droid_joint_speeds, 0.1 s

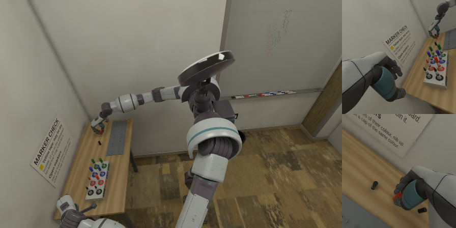R joints 48 44 -43 73 50 -51 10, 807 -405 865, 0 0 -100, 99 13 0, 7, tips 22 43 154, 34 72 155, 9 69 155. L joints 42 50 -28 95 78 -54 -25, 742 295 1048, 24 -18 -95, -69 66 -30, 40, tips 21 -28 153, 34 -88 154, 9 -88 154. Torso joints 568. Base. Camera 189 689 2056, -1 -72 -69, -100 6 -5

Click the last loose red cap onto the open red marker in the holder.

[0.11, 0.06, 0.04, 0.38, -0.04, -0.33, 0.16, 1.00, 0.000, 0.000, 0.000, 0.000, 0.000, 0.000, 0.000, 0.000, 0.000, 0.00, 0.00, 0.00, 0.00, 0.00, 0.00, 0.00, 0.66, 0.000, 0.000, 0.000, 0.000, 0.000, 0.000, 0.000, 0.000, 0.000, 0.000, 0.000, 0.000, 0.00]
